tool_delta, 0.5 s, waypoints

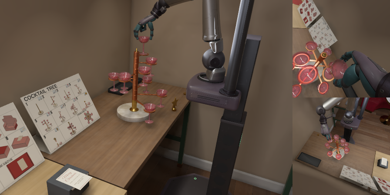R 5 295 1554, 0 100 -1, -99 0 -13, 66, tips 15 7 124, 24 88 125, 6 88 126, -10 42 56, -22 42 51. Base. Camera 775, 2 41 91, 100 -6 0

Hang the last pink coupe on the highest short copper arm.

R500501522500500500485t500511500i499494500m500494500r500500500l500500500 B500500500
